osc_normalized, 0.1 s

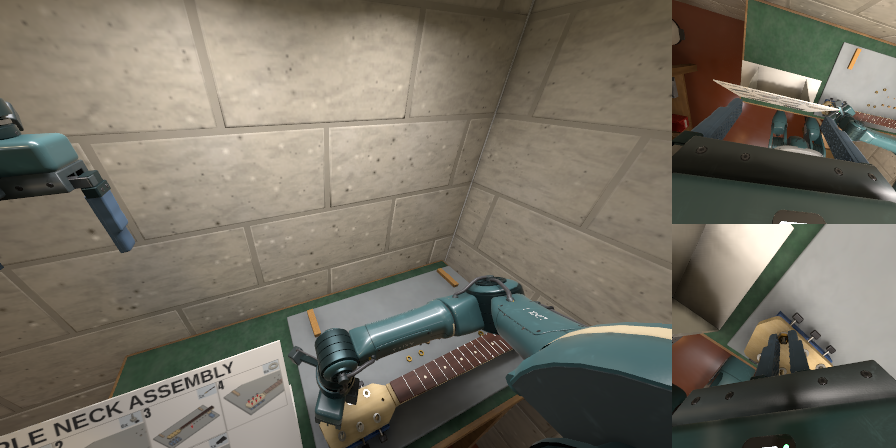R 298 -104 66, 1 2 -100, 82 -57 0, 14. L 414 184 488, 0 0 -100, 0 -100 0, 110. Base. Head -22 32. Camera 112 -34 650, 79 -32 -53, -37 -93 0

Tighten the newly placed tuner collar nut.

[0.002, 0.003, 0.000, 0.002, 0.006, -0.331, 0.83, 0.000, 0.000, 0.000, 0.000, 0.000, 0.000, -1.00, 0.000, 0.000, 0.000, 0.000, 0.000]
